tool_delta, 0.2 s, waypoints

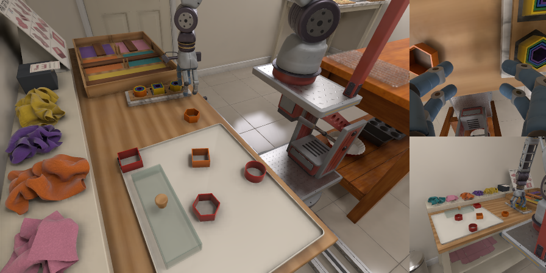R -53 440 786, 0 100 0, -32 -1 95, 64, tips 18 -40 147, 18 40 147, -18 40 146, -18 -39 146. Base. Camera 1359, 3 67 75, 100 -4 0

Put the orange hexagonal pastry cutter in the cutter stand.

R495433500501500504499t500500500i500500500m500500500r500500500 B500500500
